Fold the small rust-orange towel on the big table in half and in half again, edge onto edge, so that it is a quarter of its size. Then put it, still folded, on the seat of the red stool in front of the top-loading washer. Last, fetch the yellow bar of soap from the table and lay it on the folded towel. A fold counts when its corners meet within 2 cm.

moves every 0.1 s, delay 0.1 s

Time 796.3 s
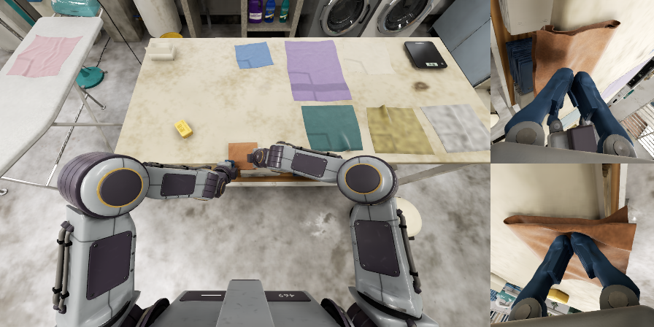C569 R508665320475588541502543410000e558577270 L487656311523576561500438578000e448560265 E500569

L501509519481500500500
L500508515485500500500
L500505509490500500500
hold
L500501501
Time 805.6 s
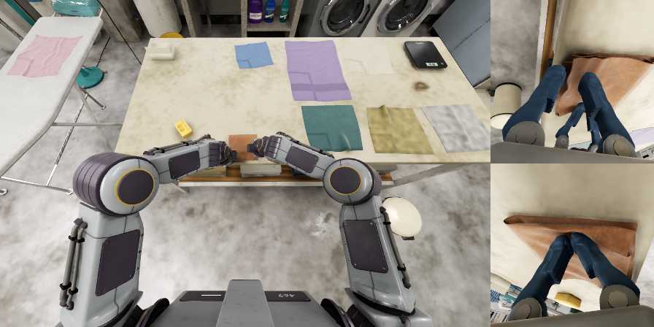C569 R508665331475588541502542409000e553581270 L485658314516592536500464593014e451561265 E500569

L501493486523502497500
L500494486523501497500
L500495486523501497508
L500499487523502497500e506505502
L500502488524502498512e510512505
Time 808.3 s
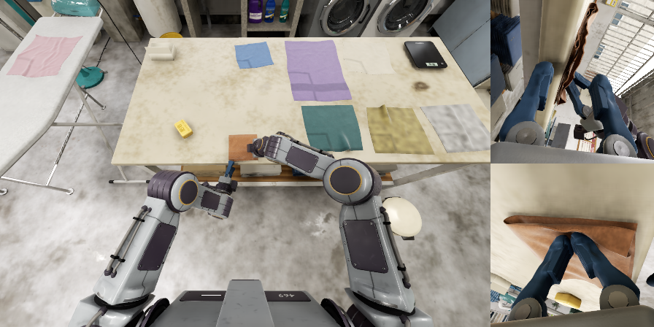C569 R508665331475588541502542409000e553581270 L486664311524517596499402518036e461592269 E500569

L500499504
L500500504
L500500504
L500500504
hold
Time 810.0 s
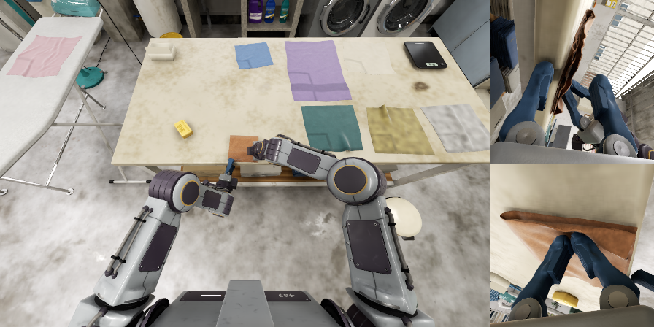C569 R508665327475588541501543410000e555580270 L486664313523517596500402517036e462591269 E500569

R500503488
R500503489
R500503489
R500503491
R500503492
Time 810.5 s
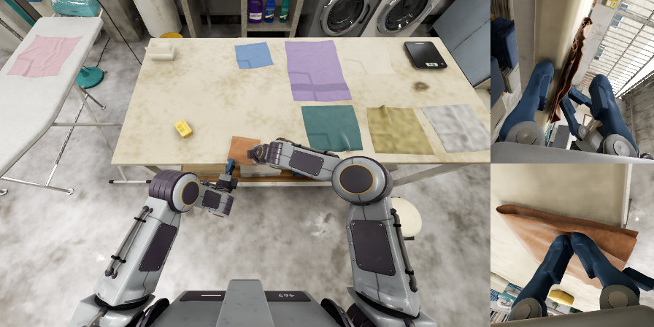C569 R508665324475588541502543410000e556578270 L486664313523517596500402517036e462591269 E500569

R500503493
R500503494
R500503495
hold
hold
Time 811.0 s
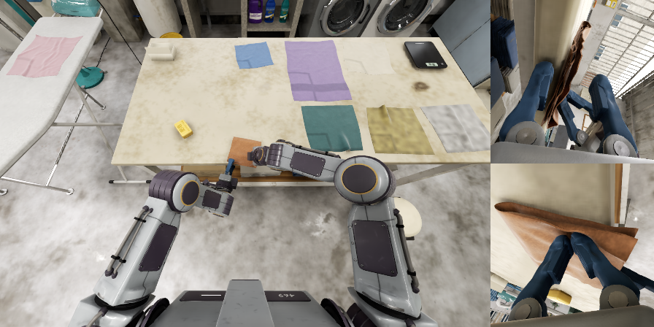C569 R508665322475588541501543410000e557577270 L486664313523517596500402517036e462591269 E500569

hold
R501502497499499500500
R503502497499497500500
R505503498499495500500
R508503498500492500500
R510503499500490500500
R512502499500489499500
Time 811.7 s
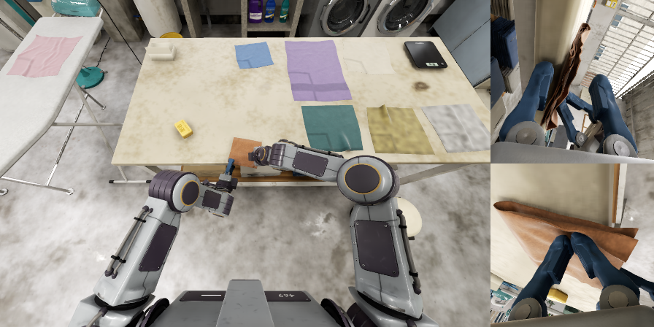C569 R510665322473588539507543410000e559577270 L486664313523517596500402518036e462591269 E500569

R513502499500489499500
R513503499500488499500
R513503499500488500500
R513502498499488500500
R513502498499489500500
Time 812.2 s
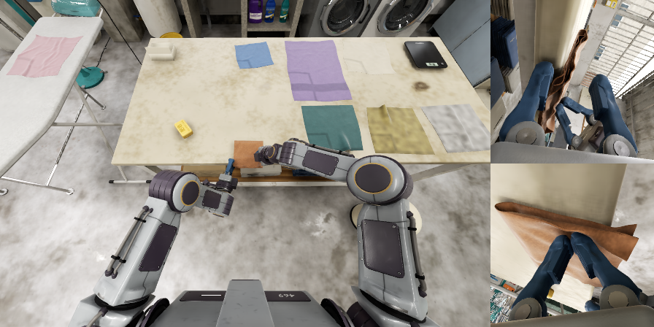C569 R514665322467588535522543412000e564576269 L486664313523517596500402518036e462591269 E500569

R512503498499489500500
R511502499500490500500
R510502499500491500500
R507502499
hold
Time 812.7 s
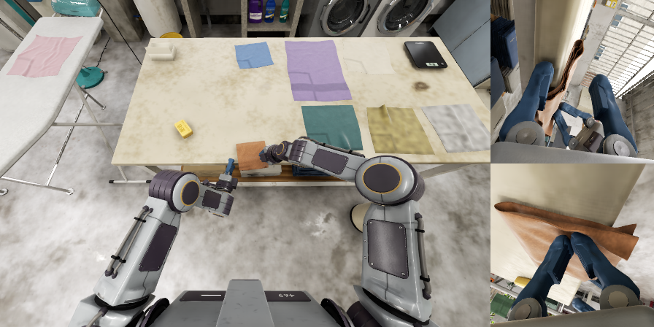C569 R518665321462588529534543416000e567575269 L486664313523517596500402518036e462591269 E500569

hold
hold
R501503500
R500503500500501499500
R499503500500503499500
R498503500500505500500
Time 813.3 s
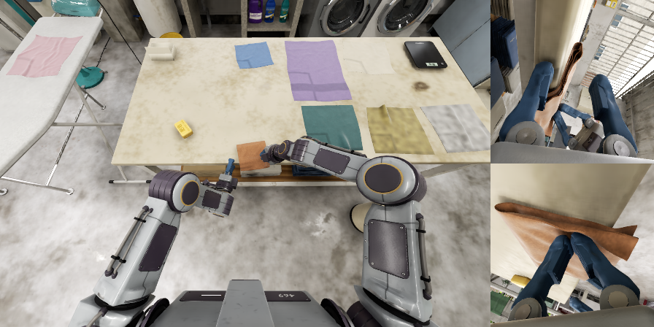C569 R519665321462588529534543416000e567575269 L486664313523517596500402518036e462591269 E500569

R496502500500506500500
R495503500500507500500
R493503501500508500500
R493503500499508500500
R493503500499508500500
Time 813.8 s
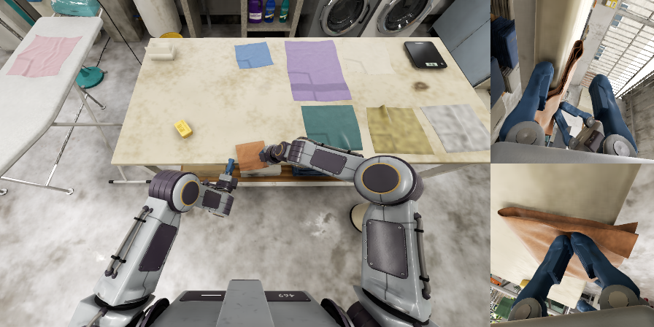C569 R517665322466588533525542413000e565575269 L486664313523517596500402518036e462592269 E500569

R493503500500507500500
R494503500500506500500
R495503499500505500500
R496503499500504500500
hold
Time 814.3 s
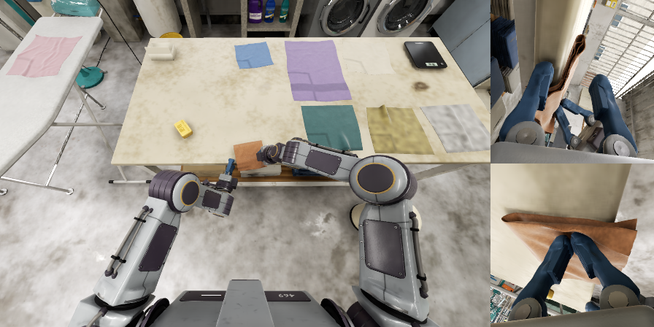C569 R516665322469588536518543411000e563575269 L486664313523517596500402518036e462592269 E500569

hold
hold
L498497490498500500487
L498494481495500500482
L498490477490500500500
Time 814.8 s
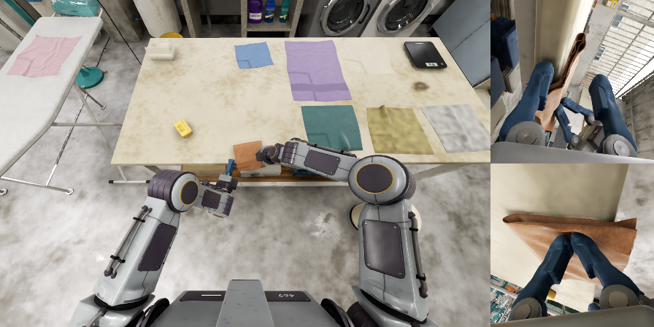C569 R515665322469588536518543411000e563575269 L486663310523520595500402521035e460591269 E500569

L500486481486501500476
L502483488482501500500
L504483494479500500485
L507485500477500500500e510443487
R499502499 L510488504477499500500e504448486
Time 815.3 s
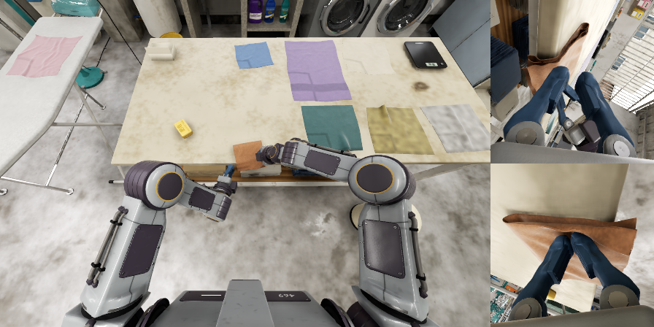C569 R515665322469588536518543411000e563575269 L487657306523544587500411545007e458574268 E500569

L514490509477500500500e498456487
R499503499 L517492512477500500493
L518494515476501499500
L517496516476501499500
L513501517477501499500
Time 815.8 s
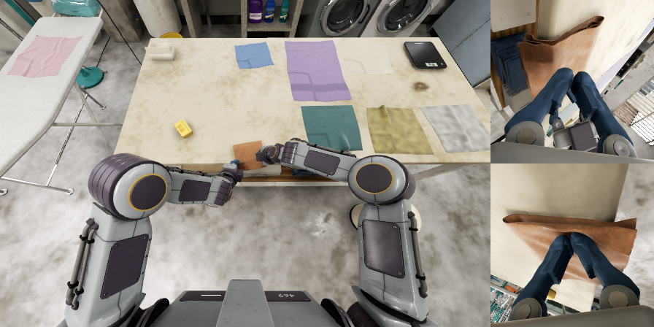C569 R515665322469588536518543411000e563576269 L494654311523567570500428569000e457561264 E500569

L509506518477501500500
L506510518479501500500
L504511517480500500500
L502510515484500500500
L501508512487500500500
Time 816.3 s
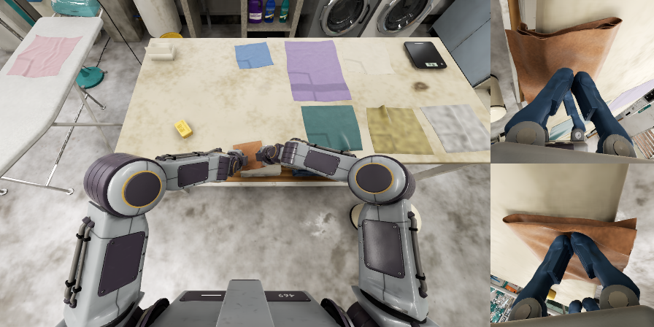C569 R515665322469588536518543411000e563576269 L497658319524585546500452588000e455565266 E500569

L500505507492500500500
L500503503
hold
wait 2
L500501500
L499503499499499500500
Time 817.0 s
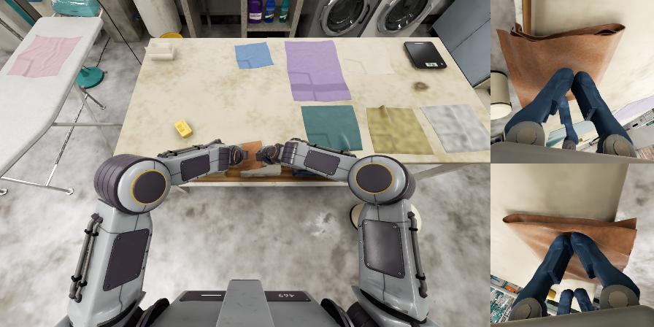C569 R515665322469588536518543411000e563576269 L497659321524588542500457590000e455567267 E500569

L499505499499498500500
L498506499
L499506499500498499500
L499505499500498499500
L499505499500497500500
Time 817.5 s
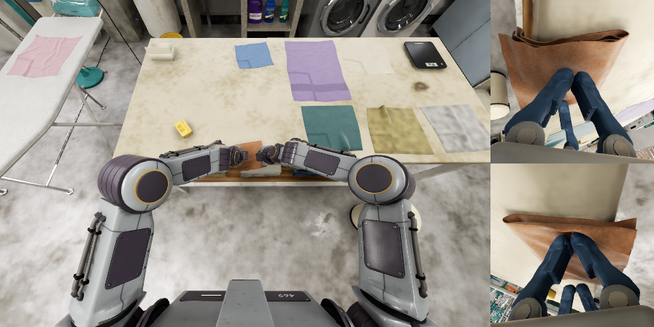C569 R515665322469588536518543411000e563576269 L497661321523588542497458591000e455568267 E500569

L498505499500497500500
L499506499
L499506499
L499506499
L500506499
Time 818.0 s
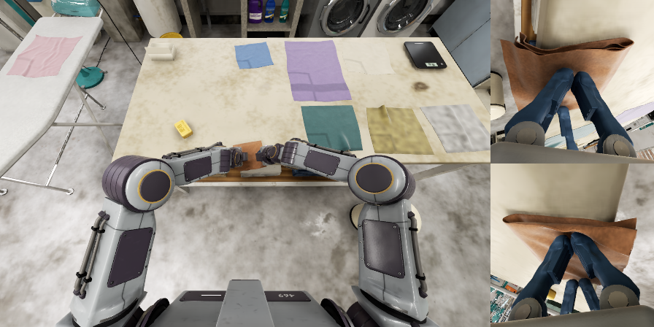C569 R515665322469588536518543411000e563576269 L496663321522588542495458591000e456570268 E500569

L500506500
L500506500
L499506500
L499506499
L499500499
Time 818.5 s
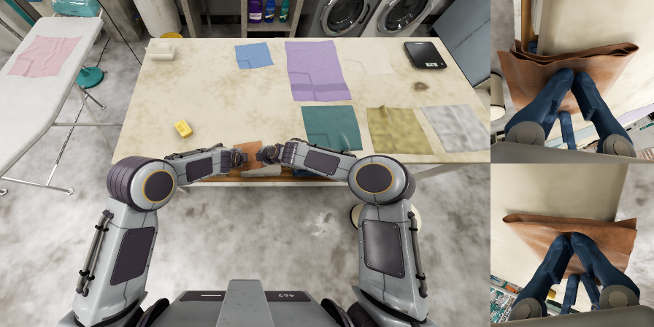C569 R515665322469588536518543411000e563576269 L496665321522588542495458590000e456571268 E500569

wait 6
R499502499
L500502499
R499502499499501500500 L500502500500501500500
R499502499499502500500 L500502500500502500500
R499503498499504501500 L499502501500504500500
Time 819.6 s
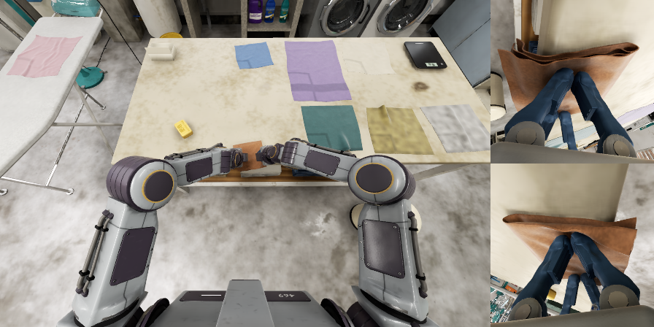C569 R515665322470588536517542411000e563576269 L496665321523588542496458591000e456571268 E500569

R499502498500506501500 L499502502500505500500
R499502498500507500500 L500502504500508500500
R499503497500509500500 L500502505499509500500
R500503497500510500500 L500502505499510500500
R500502497500510500500 L501502505500510500500
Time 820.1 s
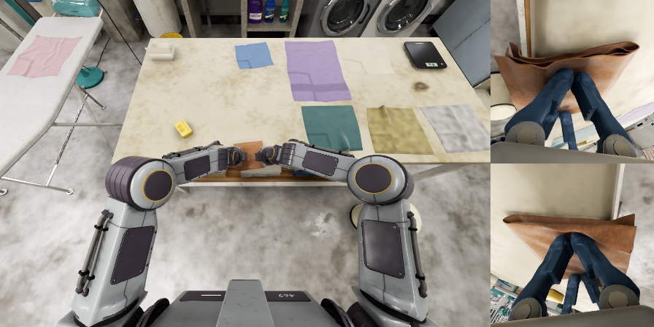C569 R515665322473588540506543410000e562575269 L496665323527588539506458591000e455572268 E500569

R500502497499510500500 L501503504500510500500
R500503497499508500500 L501502504500509500500
R500503497499507500500 L501502503500507500500
R500503497500505500500 L500502503500505500500
hold
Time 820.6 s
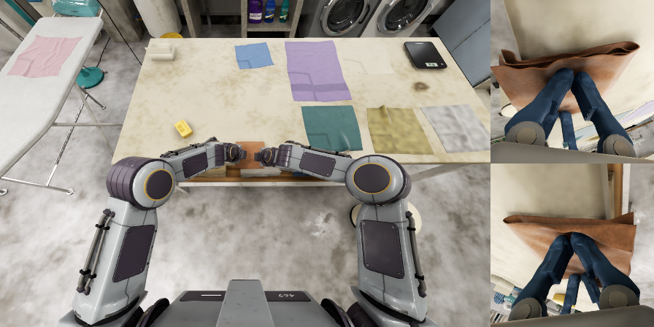C569 R515665321477588542497543410000e561575269 L497665324531588536515458590000e455573269 E500569

hold
hold
L499491495505498499500
L498481489510496499514
L498475480515495498509
